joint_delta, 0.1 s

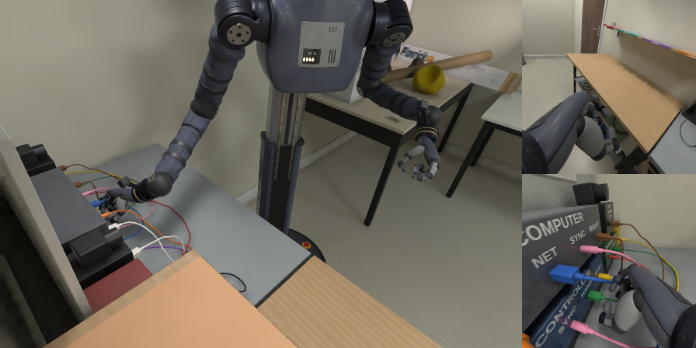R joints -26 13 29 84 -37 -66 154, 163 -647 67, 32 -59 -74, -83 -55 8, 10, tips 18 29 106, 17 65 108, 6 44 74, -10 40 66, -21 39 59. L joints -39 17 23 130 69 -51 13, 336 240 269, 19 -74 -64, -97 -25 0, 11, tips 18 -29 107, 17 -65 108, 6 -43 74, -10 -40 66, -21 -39 59. Torso joints 882. Base. Camera 952 -365 786, -78 21 -59, 22 97 6

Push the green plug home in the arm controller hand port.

R501494499509497490498501t500499500i500500500m500500500r500500499l500500500 L500500500500500500500501t500500500i500500500m500499499r500500500l500500499 B500500500
